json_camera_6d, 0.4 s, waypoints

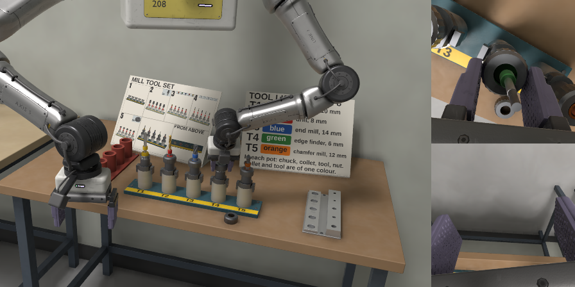R -260 150 905, -6 93 37, -100 -5 -4, 94. L 18 66 1407, -8 69 72, 100 3 9, 41. Base. Camera 736, 6 -92 -38
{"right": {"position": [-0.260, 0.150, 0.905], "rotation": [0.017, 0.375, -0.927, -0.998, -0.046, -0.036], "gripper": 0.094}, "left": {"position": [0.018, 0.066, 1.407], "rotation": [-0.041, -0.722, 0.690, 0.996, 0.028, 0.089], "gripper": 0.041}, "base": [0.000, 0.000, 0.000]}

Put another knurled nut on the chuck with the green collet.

{"right": {"position": [-0.260, 0.150, 0.905], "rotation": [0.017, 0.375, -0.927, -0.998, -0.046, -0.036], "gripper": 0.094}, "left": {"position": [0.011, 0.066, 1.410], "rotation": [0.591, -0.613, 0.524, 0.782, 0.279, -0.557], "gripper": 0.032}, "base": [0.000, 0.000, 0.000]}
